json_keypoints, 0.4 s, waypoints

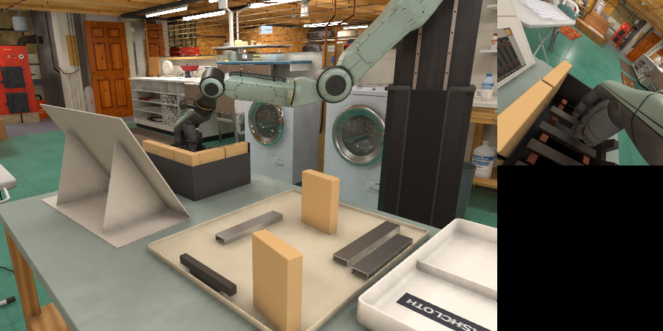R 364 -664 72, 6 3 -100, -36 -93 -5, 8, tips 19 42 148, 32 68 151, 7 70 150, -14 52 67. Base. Camera 1277 37 370, -85 -45 -28, -46 89 -2
{"arm": {"points": [356.9, -667.1, 191.8, 368.9, -650.9, 72.7, 359.0, -676.8, 71.4], "thumb": [19.0, 41.9, 148.2], "index": [32.1, 67.9, 150.6], "middle": [7.2, 69.7, 149.8], "ring": [-14.2, 51.8, 67.1]}, "base": [0.0, 0.0, 0.000]}

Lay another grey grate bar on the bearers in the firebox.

{"arm": {"points": [358.9, -666.8, 183.8, 366.9, -655.7, 64.2, 359.5, -674.3, 63.7], "thumb": [24.6, 73.1, 135.1], "index": [27.4, 49.2, 142.6], "middle": [6.9, 55.0, 142.4], "ring": [-14.2, 51.9, 67.0]}, "base": [0.3, 0.0, 0.000]}
